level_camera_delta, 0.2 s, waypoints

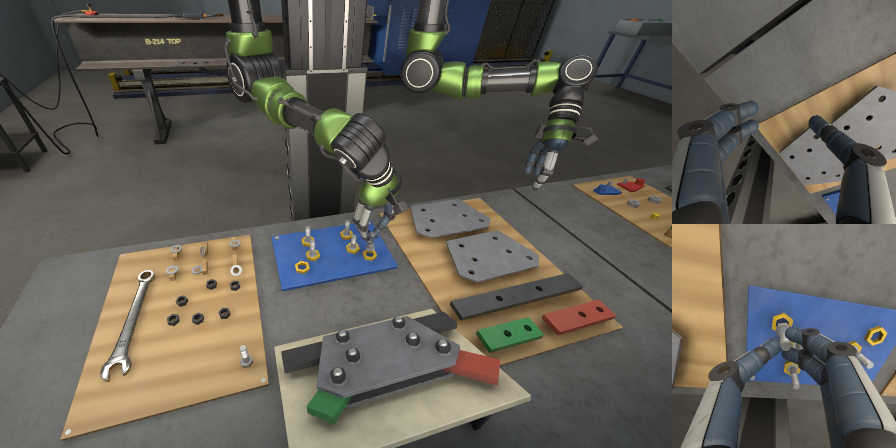R 99 467 541, -5 100 -6, -86 -7 -51, 0, tips 0 -11 145, 12 10 147, -12 4 145. L 532 406 713, 0 100 0, -32 0 -95, 55, tips 0 37 146, 12 -36 146, -12 -36 146. Base. Camera 537, 2 63 77, 100 -4 0

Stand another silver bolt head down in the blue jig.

R501506501500500499499t500503498i500493498m500500500 L500500500500500500499t500500500i500500500m500500500 B500500500
